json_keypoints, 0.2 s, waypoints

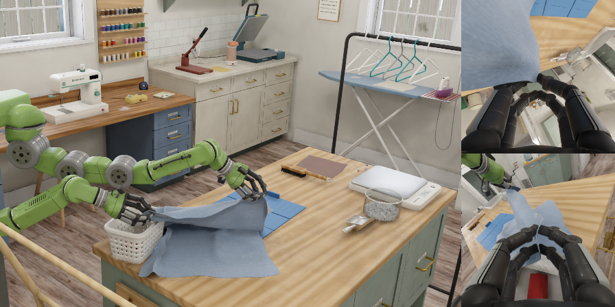R 528 350 1085, 62 68 -40, 55 -74 -40, 0, tips 19 -4 147, 18 6 146, -18 4 146, -18 -5 147. L 726 695 1116, 52 58 -63, -29 81 51, 0, tips 16 2 146, 18 -8 147, -18 -4 147, -18 5 147. Camera 1706 -711 1924, -58 73 -36, 77 64 5
{"right": {"points": [454.1, 269.2, 1133.0, 523.0, 357.6, 1089.0, 533.9, 342.9, 1081.0], "thumb": [19.4, -4.5, 147.4], "index": [18.4, 5.8, 146.0], "middle": [-18.4, 4.1, 146.4], "ring": [-18.4, -5.4, 146.9]}, "left": {"points": [664.0, 626.1, 1191.9, 723.2, 703.4, 1120.9, 728.9, 687.1, 1110.8], "thumb": [15.6, 1.9, 146.5], "index": [18.4, -8.0, 147.4], "middle": [-18.4, -4.4, 146.8], "ring": [-18.4, 4.5, 146.9]}}

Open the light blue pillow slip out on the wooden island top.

{"right": {"points": [461.8, 259.1, 1121.3, 534.4, 344.5, 1077.2, 544.6, 329.0, 1068.7], "thumb": [18.4, 31.2, 121.3], "index": [18.4, -39.3, 110.2], "middle": [-18.4, -39.0, 109.6], "ring": [-18.4, 39.2, 109.5]}, "left": {"points": [684.2, 606.6, 1177.6, 747.5, 682.5, 1108.9, 752.2, 666.3, 1098.2], "thumb": [18.3, -30.8, 122.6], "index": [18.4, 39.7, 108.1], "middle": [-18.4, 40.5, 108.9], "ring": [-18.4, -40.5, 108.9]}}
